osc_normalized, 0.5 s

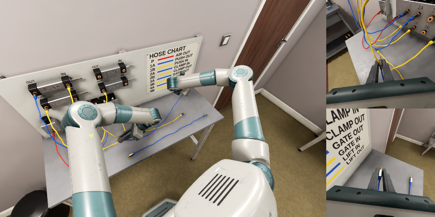R 690 -471 137, 23 -67 -71, -95 -32 0, 14. L 579 67 88, 26 66 -70, 88 -47 -12, 14. Base. Camera 111 124 868, 54 -38 -75, -52 -85 6

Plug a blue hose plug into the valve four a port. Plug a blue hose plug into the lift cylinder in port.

[0.003, 0.015, 0.022, 0.001, 0.002, 0.042, 1.00, 0.002, 0.000, 0.007, 0.001, 0.001, -0.041, 1.00, 0.000, 0.000, 0.000]
